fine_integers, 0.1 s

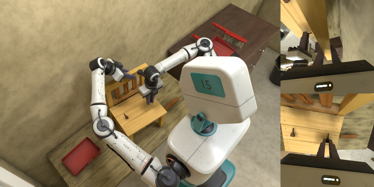R 422 -84 217, 1 -1 -100, -20 -98 0, 15. L 556 -73 354, -14 -65 -74, 98 -20 0, 26. Base. Camera -40 453 1321, 40 -40 -82, -72 -70 -1
42221,-8352,21668,31220,-3140,213,1510,55607,-7269,35434,19974,16241,-7687,2566,0,0,0

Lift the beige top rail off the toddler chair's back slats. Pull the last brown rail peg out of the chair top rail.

41831,-8208,19643,31290,-3151,96,0,55750,-7217,35450,19948,16241,-7658,46,0,0,0
